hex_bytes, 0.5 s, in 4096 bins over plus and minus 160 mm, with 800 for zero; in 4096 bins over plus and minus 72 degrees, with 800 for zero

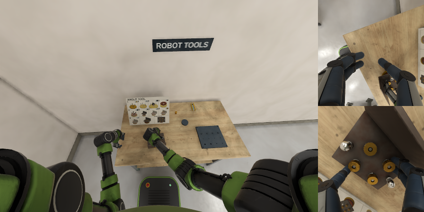R -30 947 371, 0 100 0, -53 0 -85, 90, tips 0 -54 146, 12 53 147, -12 54 146. L -295 824 293, 0 100 0, 35 0 94, 32, tips 0 25 145, 12 -24 147, -12 -24 147. Base. Head 0 52. Camera 1014, 0 78 62, 100 0 0

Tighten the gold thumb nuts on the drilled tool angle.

81E7D68008077FA96566D8007FD80280080880580080B805800800800800800800C00800800800800800800800800800800800800800800
